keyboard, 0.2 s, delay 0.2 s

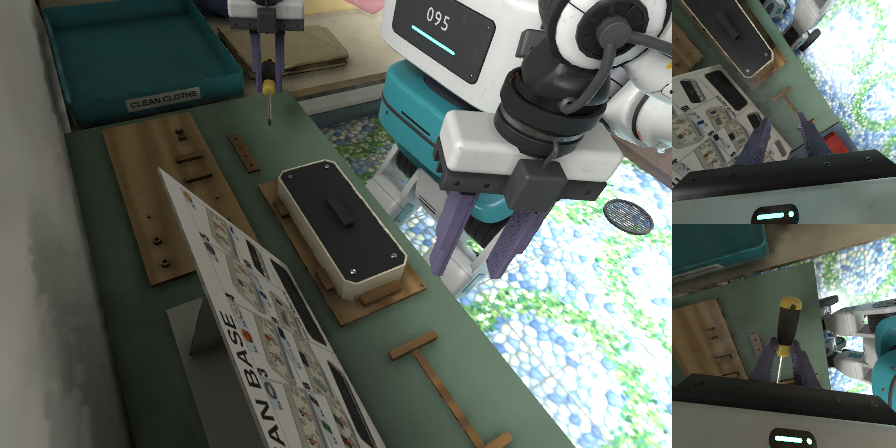R -91 478 796, 1 100 -1, 99 -1 11, 27. L 169 354 278, 0 100 0, 100 0 -1, 50. Base. Camera 583, 7 74 67, 100 -9 0

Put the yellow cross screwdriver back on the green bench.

R> a1 f13 w4 q8 x27
